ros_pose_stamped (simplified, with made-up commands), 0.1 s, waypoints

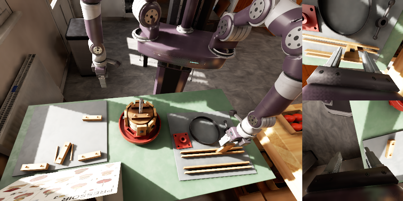R 202 -383 132, 0 0 -100, 95 32 0, 70. L 396 321 115, 0 0 -100, -31 95 0, 62. Base. Camera 744 -41 760, -60 -6 -80, -22 97 9
right_pose: {position: {x: 0.2022, y: -0.3831, z: 0.1321}, orientation: {x: 0.582, y: 0.813, z: 0.001, w: 0.001}}
right_gripper: {position: 0.0696}
left_pose: {position: {x: 0.3963, y: 0.3206, z: 0.1147}, orientation: {x: -0.158, y: 0.987, z: -0.001, w: 0.001}}
left_gripper: {position: 0.0621}
base: {forward: 0.0000, left: 0.0000, turn_left: 0.000}

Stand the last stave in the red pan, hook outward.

right_pose: {position: {x: 0.2023, y: -0.3838, z: 0.1318}, orientation: {x: 0.579, y: 0.815, z: 0.001, w: 0.003}}
left_pose: {position: {x: 0.3960, y: 0.3202, z: 0.1148}, orientation: {x: -0.158, y: 0.987, z: -0.001, w: 0.001}}
left_gripper: {position: 0.0221}
base: {forward: -0.0001, left: 0.0008, turn_left: 0.000}
